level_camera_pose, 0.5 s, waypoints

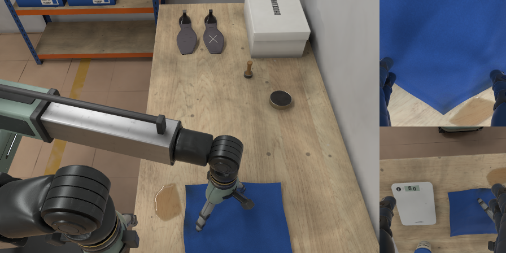R -132 572 158, 0 100 0, 1 0 100, 126, tips 0 -75 146, 12 74 147, -12 74 147. L 55 789 355, 0 100 0, -71 0 -70, 126, tips 0 75 145, 12 -74 147, -12 -74 147. Camera 829, -2 79 62, 100 3 0
R467643289500600500501500600126t500500500i500500500m500500500 L514697339500600500429500430126t500500500i500500500m500500500

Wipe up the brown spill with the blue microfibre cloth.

R467643290 L514700338500600500429500430126
